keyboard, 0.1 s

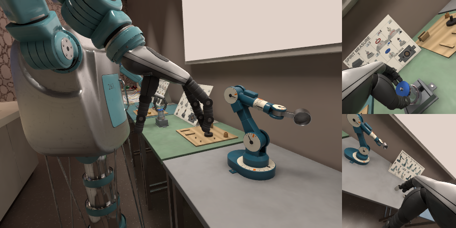R -7 101 341, 0 100 0, 100 0 -2, 96, tips 15 -12 123, 21 106 124, 4 106 125. L -97 292 1419, 0 100 0, -94 0 -33, 41, tips 15 -18 124, 21 -74 125, 4 -74 126. Base. Camera 1264, -2 23 97, 100 7 0

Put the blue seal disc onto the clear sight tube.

L> a1 f3 x15
